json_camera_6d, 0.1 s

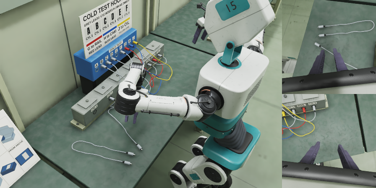R 356 -336 1612, -16 57 81, 81 -39 44, 64. L -52 129 1302, -13 95 29, -97 -18 17, 30. Base. Camera 1103, 1 -73 -68
{"right": {"position": [0.356, -0.336, 1.612], "rotation": [-0.568, -0.722, 0.395, 0.806, -0.393, 0.443], "gripper": 0.064}, "left": {"position": [-0.052, 0.129, 1.302], "rotation": [-0.219, 0.260, -0.940, -0.967, -0.184, 0.175], "gripper": 0.030}, "base": [0.000, 0.000, 0.000]}

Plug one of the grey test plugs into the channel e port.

{"right": {"position": [0.356, -0.336, 1.612], "rotation": [-0.568, -0.722, 0.396, 0.807, -0.393, 0.441], "gripper": 0.065}, "left": {"position": [-0.048, 0.141, 1.301], "rotation": [-0.086, 0.279, -0.956, -0.994, -0.083, 0.065], "gripper": 0.030}, "base": [0.000, 0.000, 0.000]}
